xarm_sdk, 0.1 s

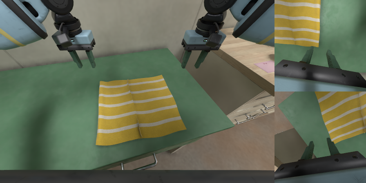R 556 -214 989, -1 -1 -100, 1 100 -1, 44. L 560 207 988, 0 -1 -100, -1 100 -1, 44. Base. Head 0 51. Camera 209 1 1245, 63 0 -78, 0 -100 0
right.set_servo_cartesian([556.5, -214.4, 989.3, -179.6, -0.5, 179.7])
right.set_gripper_position(340)
left.set_servo_cartesian([559.7, 207.3, 987.5, -179.6, -0.2, -179.3])
left.set_gripper_position(341)
base.move(0.0, 0.0, 0.0)
head.move(0.1, 51.0)

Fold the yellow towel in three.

right.set_servo_cartesian([556.8, -214.8, 988.9, -179.6, -0.5, 179.7])
left.set_servo_cartesian([560.0, 206.8, 987.4, -179.7, -0.2, -179.3])
base.move(7.1, -31.3, 3.3)
